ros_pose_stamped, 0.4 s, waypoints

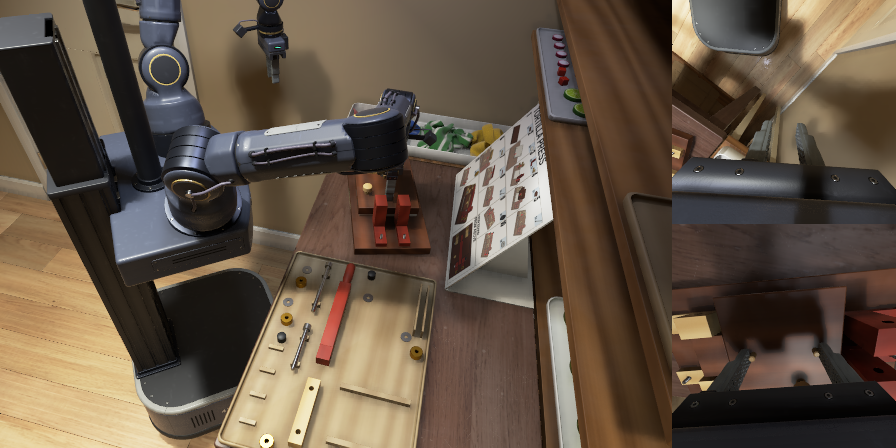R 511 -145 831, 0 0 -100, -36 -93 0, 87. L 361 299 936, 0 -1 -100, 0 100 -1, 30. Base. Camera 1 -945 1601, 30 65 -70, 92 -39 3
right_pose: {position: {x: 0.5111, y: -0.1447, z: 0.8313}, orientation: {x: -0.983, y: 0.181, z: -0.002, w: 0.002}}
right_gripper: {position: 0.0873}
left_pose: {position: {x: 0.3606, y: 0.2989, z: 0.9363}, orientation: {x: -0.001, y: -1.000, z: 0.003, w: 0.000}}
left_gripper: {position: 0.0304}
base: {forward: 0.0000, left: 0.0000, turn_left: 0.000}

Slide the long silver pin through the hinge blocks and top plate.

right_pose: {position: {x: 0.5107, y: -0.1446, z: 0.8317}, orientation: {x: -0.984, y: 0.181, z: -0.001, w: 0.002}}
right_gripper: {position: 0.0993}
left_pose: {position: {x: 0.3605, y: 0.2989, z: 0.9363}, orientation: {x: -0.001, y: -1.000, z: 0.003, w: 0.000}}
base: {forward: 0.0001, left: 0.0000, turn_left: 0.000}
